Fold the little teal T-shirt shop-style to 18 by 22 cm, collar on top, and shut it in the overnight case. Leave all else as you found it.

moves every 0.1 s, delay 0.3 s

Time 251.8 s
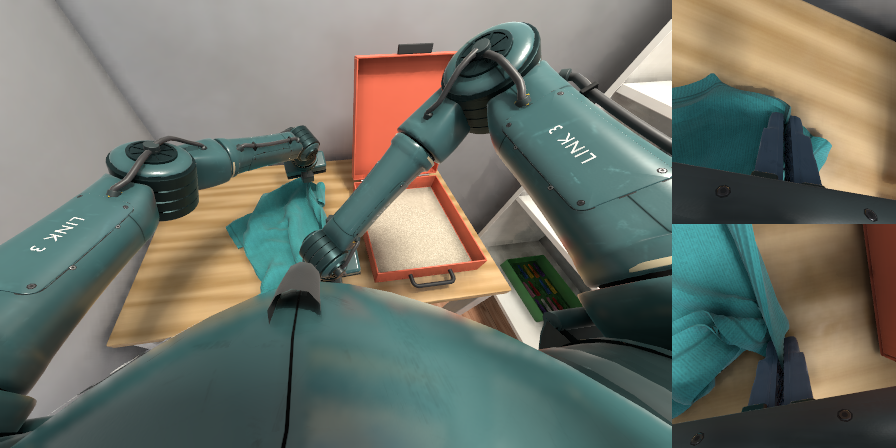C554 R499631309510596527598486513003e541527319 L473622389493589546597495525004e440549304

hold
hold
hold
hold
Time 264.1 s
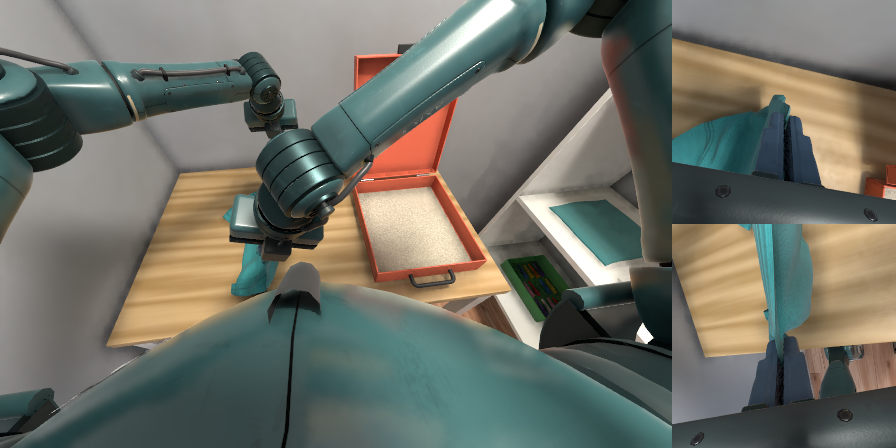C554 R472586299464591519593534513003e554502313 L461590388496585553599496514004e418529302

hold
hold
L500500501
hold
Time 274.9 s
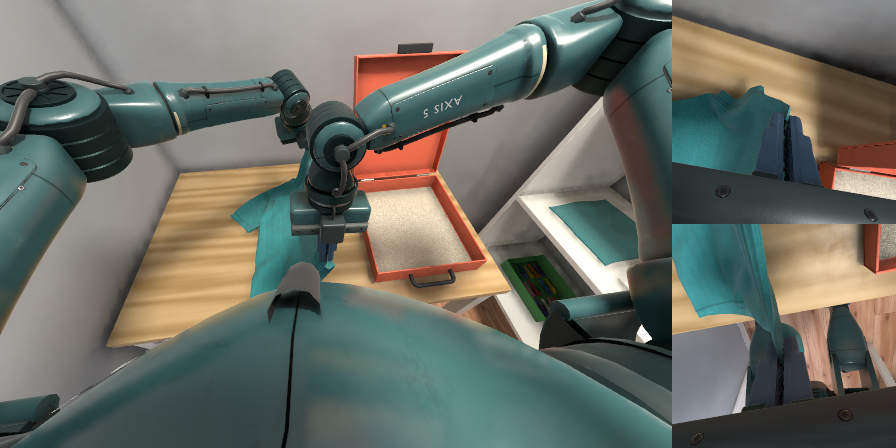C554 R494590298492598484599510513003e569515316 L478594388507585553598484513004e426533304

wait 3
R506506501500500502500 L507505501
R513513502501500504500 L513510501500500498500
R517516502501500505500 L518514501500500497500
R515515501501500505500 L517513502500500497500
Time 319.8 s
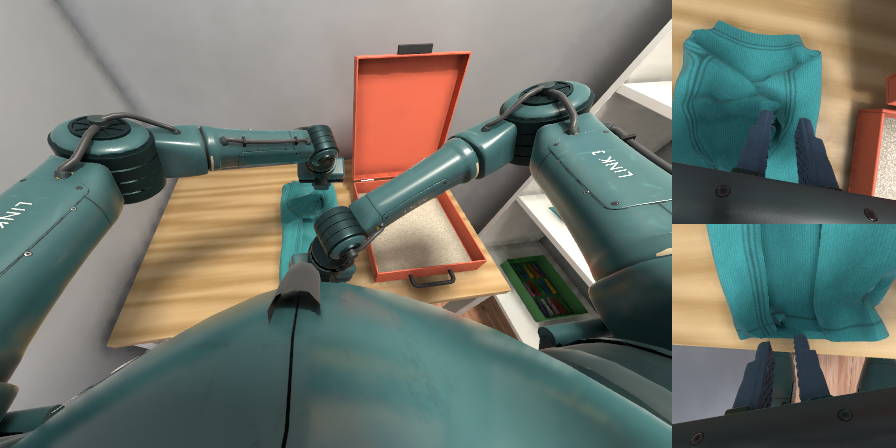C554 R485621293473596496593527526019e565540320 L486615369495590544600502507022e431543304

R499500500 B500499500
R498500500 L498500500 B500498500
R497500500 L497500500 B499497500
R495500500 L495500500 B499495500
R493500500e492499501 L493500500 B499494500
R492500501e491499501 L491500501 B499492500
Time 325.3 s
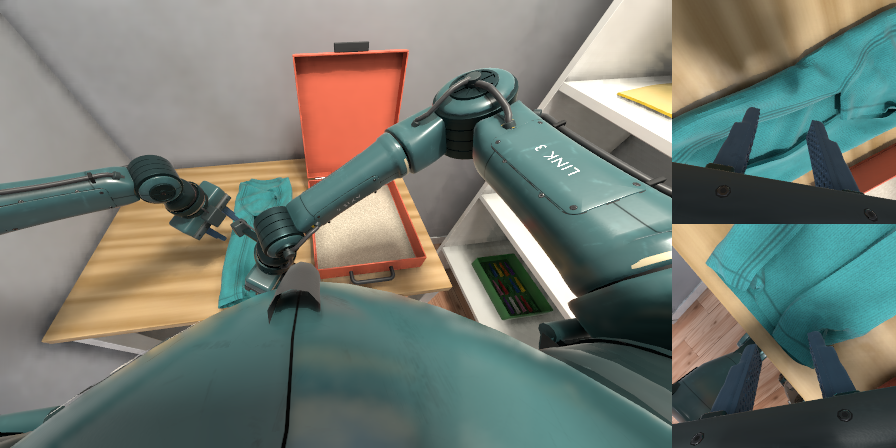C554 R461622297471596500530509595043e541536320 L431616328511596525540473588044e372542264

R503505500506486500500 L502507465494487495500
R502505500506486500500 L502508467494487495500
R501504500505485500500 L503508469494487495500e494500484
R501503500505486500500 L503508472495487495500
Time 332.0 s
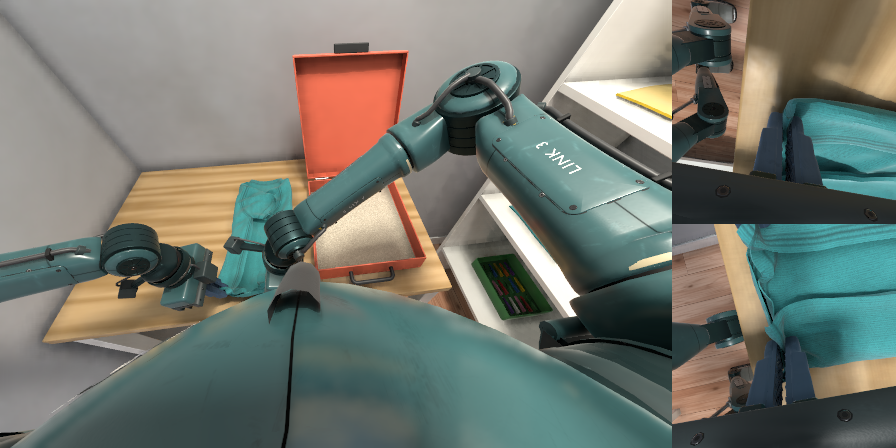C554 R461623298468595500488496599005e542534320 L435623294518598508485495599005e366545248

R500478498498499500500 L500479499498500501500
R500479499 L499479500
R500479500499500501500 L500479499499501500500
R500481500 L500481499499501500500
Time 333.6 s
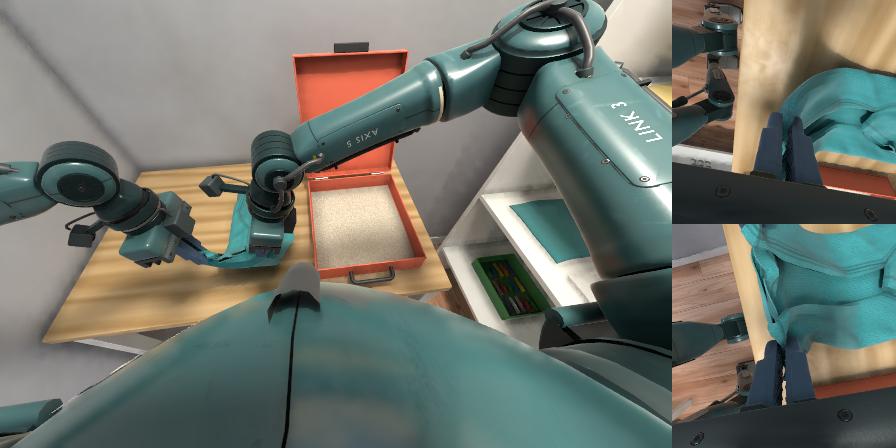C554 R460597308468594495486500599005e549522320 L433597303518598504486499599005e367537252

hold
hold
R500500500500500499500
hold
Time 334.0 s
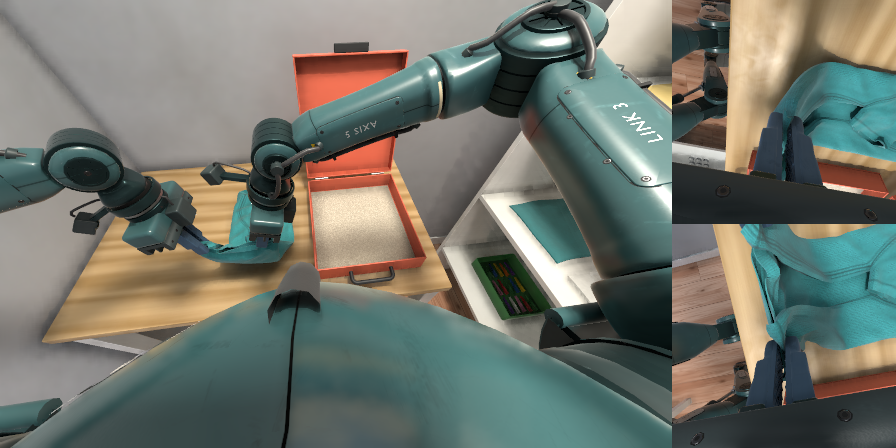C554 R460596310467594495487500599005e550522319 L433597306518598504486499599005e368537253

L500501499
hold
hold
hold
hold
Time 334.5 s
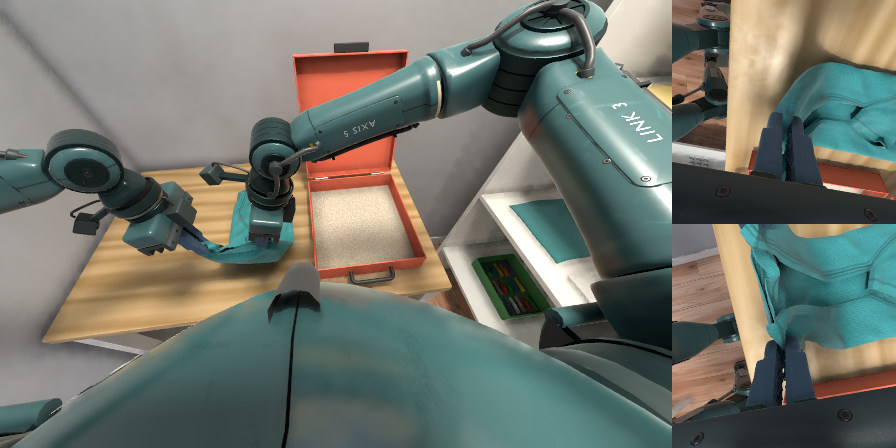C554 R460596310468595495487500599005e549522319 L433597305518598504486499599005e367537253

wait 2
B506500500
B518500500
B530500500
B531500500
B520500500
hold
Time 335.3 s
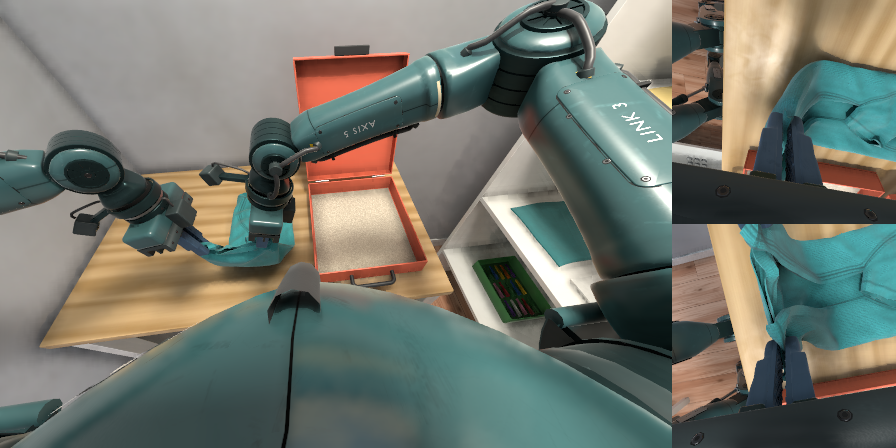C554 R460596310468595496487500599005e550522317 L433597305518598504486499599005e368537251

hold
hold
hold
hold
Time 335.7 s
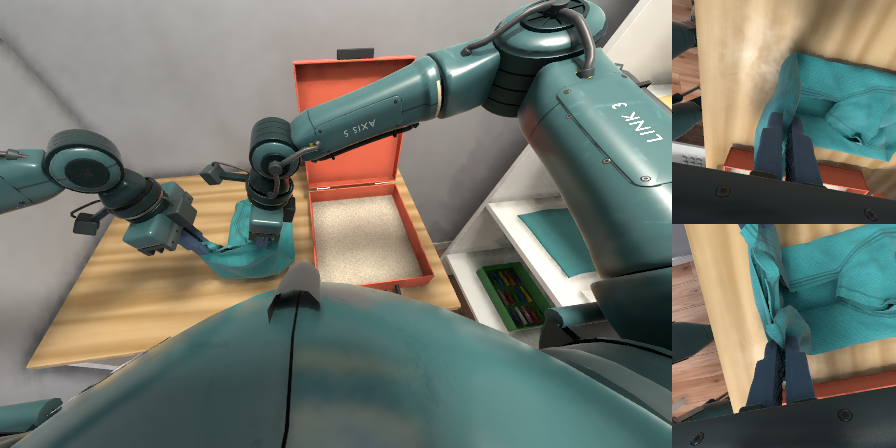C553 R460596310468595496487500599005e549522320 L433597305518598504486499599005e367537254

hold
hold
hold
hold
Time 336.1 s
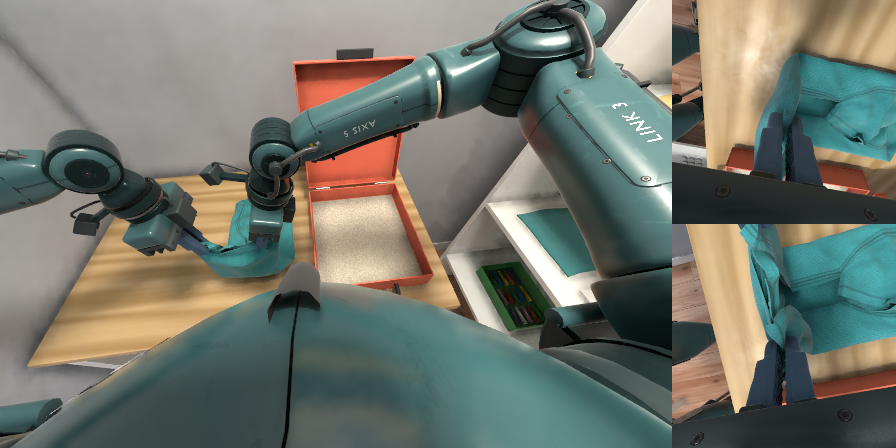C554 R460596310468595495487500599005e549522320 L433597305518598504486499599005e367537253

R499497507 L499496506500500499500
R499494514501501499500 L498492513501500499500
R498493518502501498500 L498491518502499499500
R497494518 L498493518502499498500
R496496518502501499500 L497495518
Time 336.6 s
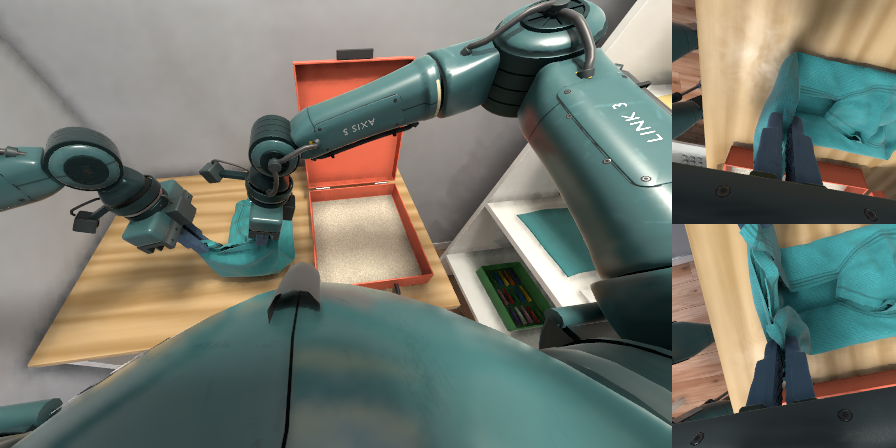C554 R460595313469595496487500599005e549522320 L432596308519598504486498599005e368536254

R497498519503501499500 L497497519502500499500
R498500519503501499500 L498499520503500499500
R499502520503501499500 L497501522504499499500
R498504522504501499500 L497503523504499499500
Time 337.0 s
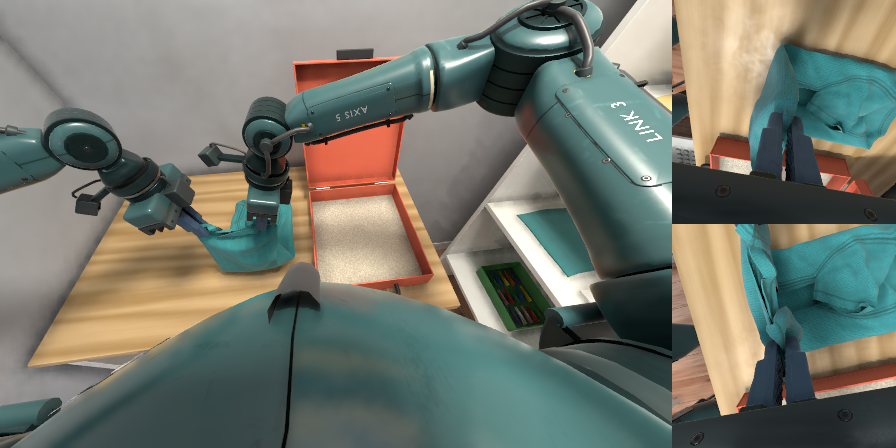C554 R458593321471596500488496599005e548522319 L431593316521598507485496599005e369536257

R496504524505501499500 L497504523504499500500
R496505524505501500500 L497506523505499500500
R496507523505502500500 L497507523505499499500
R497508523505502500500 L497508522505499499500e504500508
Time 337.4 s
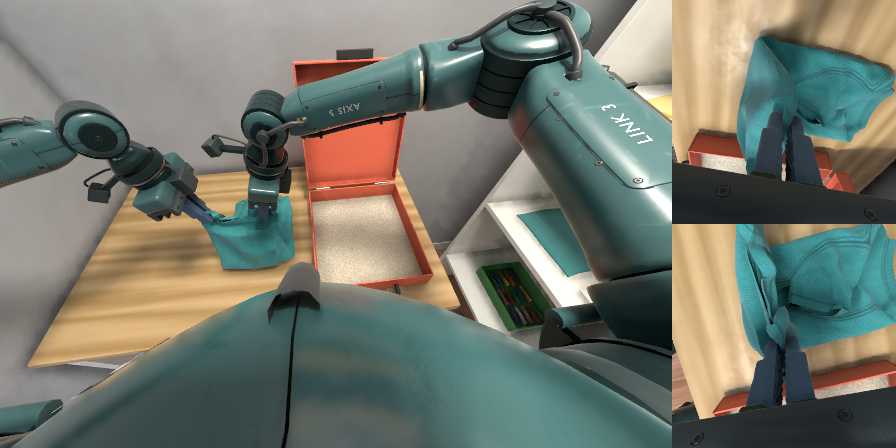C554 R457594329472596505489492599005e546523319 L430594325522597512484491598005e370537260

R496507522505501499500 L497507522505499499500
R497508522504501499500 L497507522505498499500
R497510522504501499500 L497510521505498499500
R497512522504501500500 L497512521504499499500
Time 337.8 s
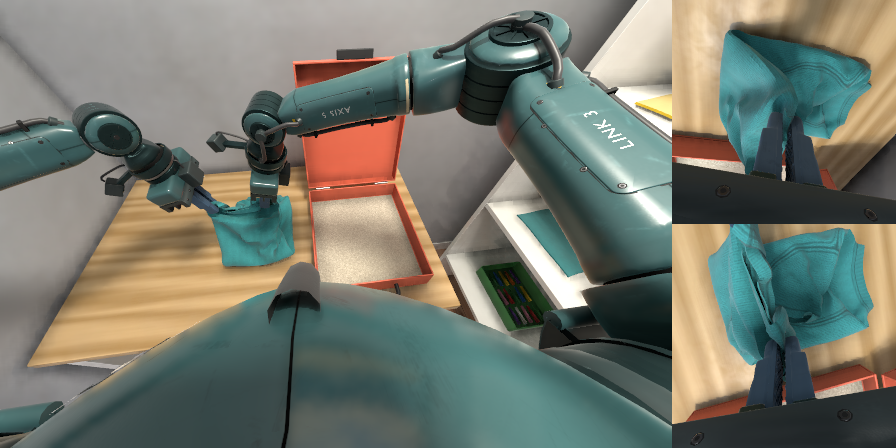C554 R455598340473596512491485598005e543525319 L429598335523595520482484597005e372537264

R497513521505501500500 L497514521504499499500
R498514521505501500500 L498515521504499499500
R498515519504501499500 L498515519504499499500
R498514517503501499500 L498515516504499499500
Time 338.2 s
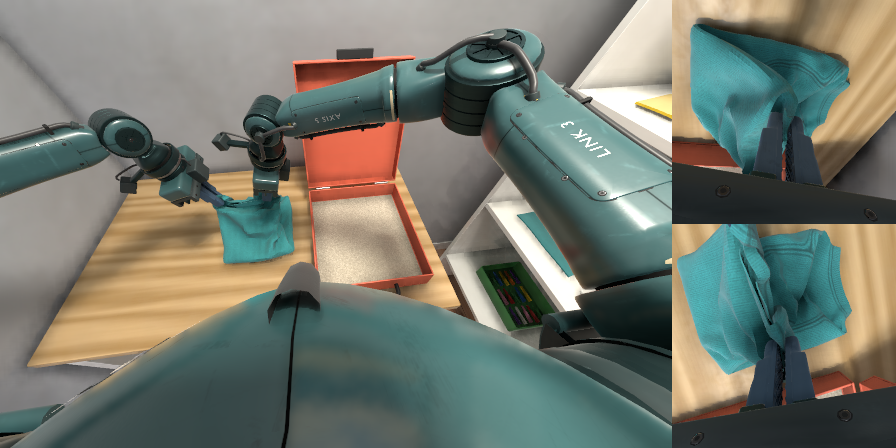C554 R454602348474595517492480598005e539529319 L428602343524594525480480596005e374540267

R498514515503501499500 L497514514504499499500
R498514513504501499500 L498514513503499498500
R498514512 L499513513503499498500
R498513511503500500500 L499514511502499499500
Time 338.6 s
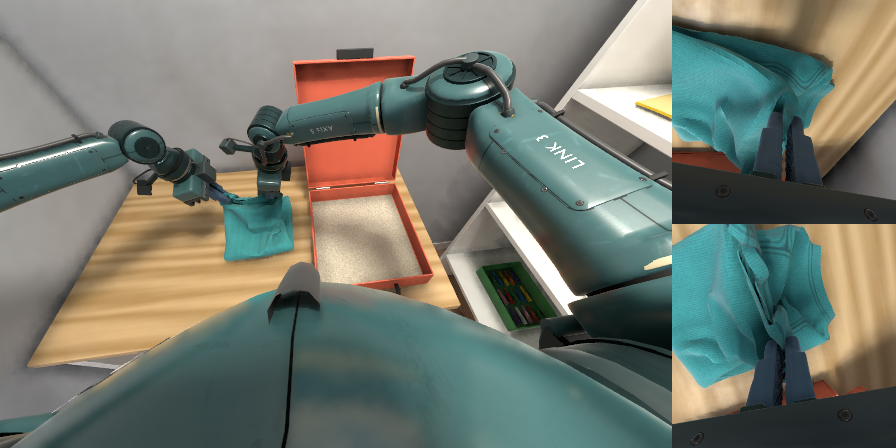C554 R454608355475594522493476597005e535533318 L427608350525592530478475594005e376544270

R499513510503500499500 L499513510502499499500
R499513509 L499513509502499499500
R499514508502501499500 L498512508502499499500
R499515507502501499500 L498513507502500500500
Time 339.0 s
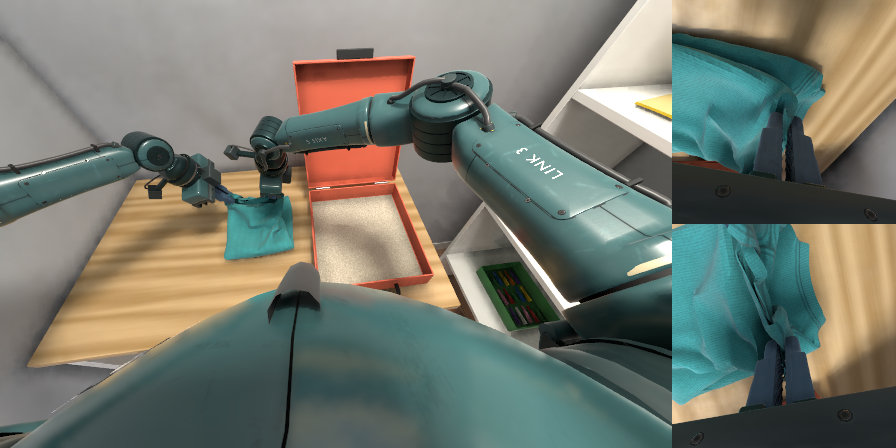C554 R453614360477594526493472596005e532537318 L426615355526590534476472593005e378547272

R499513505 L499512505502500500500
R499508502 L499508503
R500502501501500500500
hold
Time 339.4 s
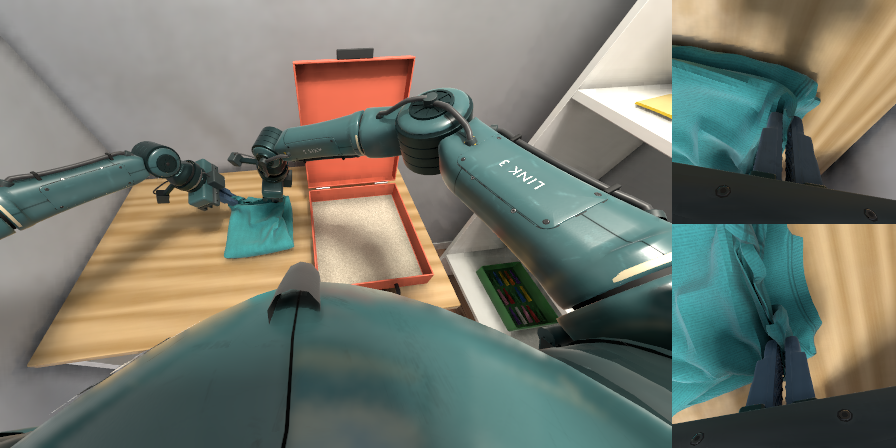C554 R452620363478594528494470595005e529542316 L426619358527589536476470592005e380550273

hold
hold
hold
L500499500
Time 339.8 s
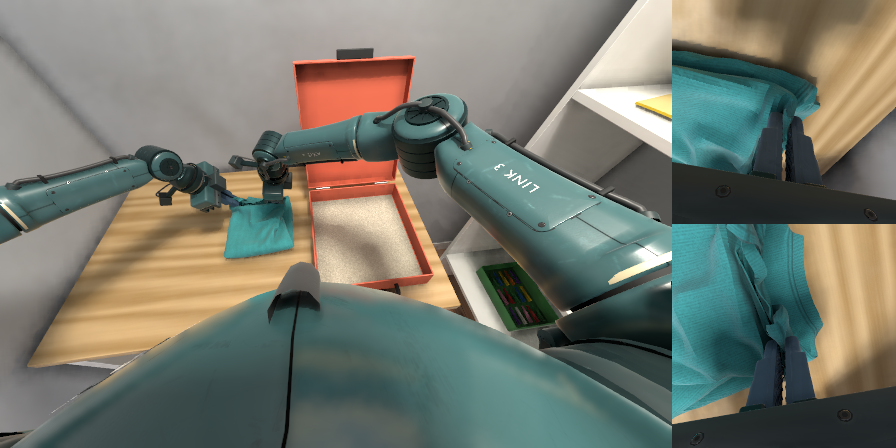C554 R452620363478593528493470595005e528542316 L425620358527589536476470592005e380551273

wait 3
R501505501 L500504503
R502509502500500499500 L500509505e505501506
R502512503 L501512507
R502511504 L500511507
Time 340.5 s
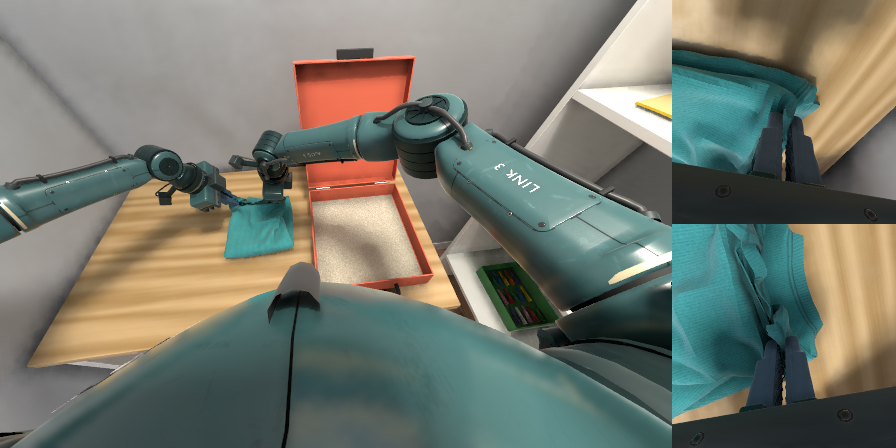C554 R453621363478593529494469595005e528543316 L425620359527589536476470592005e380551274

R502511504501500499500 L500511506
R503510503 L500510506
R502507502 L501507504
L500503502
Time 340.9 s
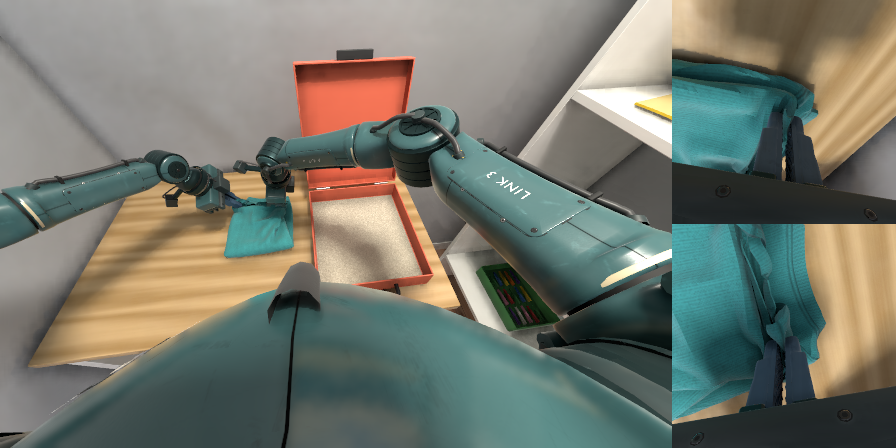C554 R453626365479594528493470595005e527546315 L425625361527589536476470592005e382553276

hold
hold
hold
hold
hold
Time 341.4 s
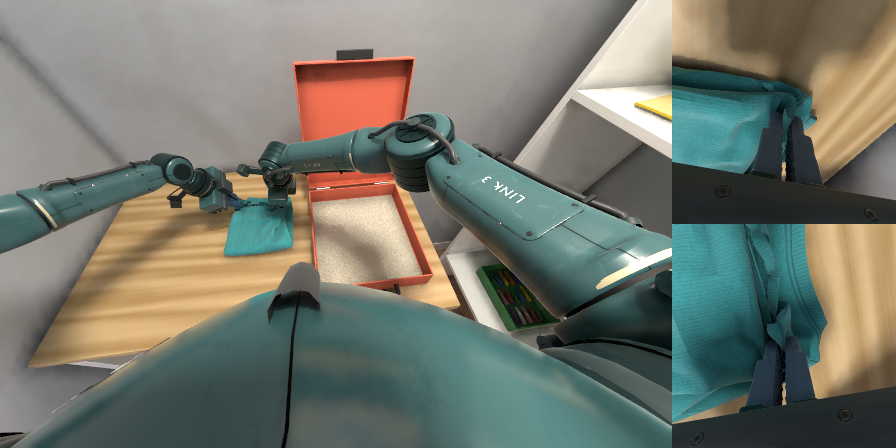C554 R454627365480594529493469595005e527547315 L426627362527589536476470592005e384554277

R499498505500500500523 L498498505500500500523
R499497509 L497497509
L499497508
L500499503
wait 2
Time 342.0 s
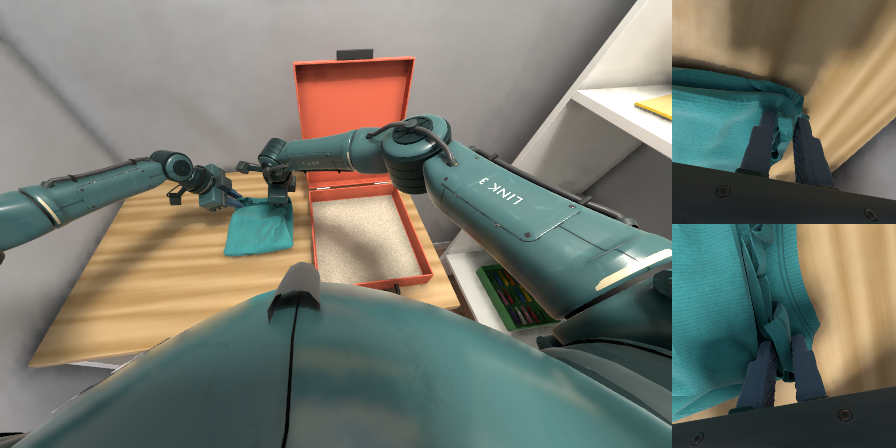C554 R454627367480594529493469595028e525548314 L425626365527589536476470592028e385554278

hold
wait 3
R499500505 L500497502
R499501510501500500500 L500495503501499500500
R499501511 L500492503502499500500
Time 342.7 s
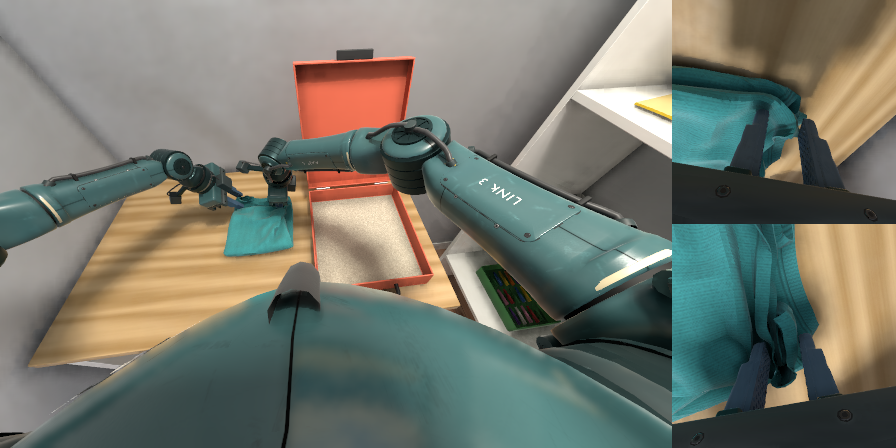C554 R454627367480594529493469595028e525548314 L425626365527589536476470592028e385554278

R499499510502501500500 L499492502
R499497508 L499492502502500500500
R499496506502500500500 L500493500
R499494504502500500500 L500493499501499500500
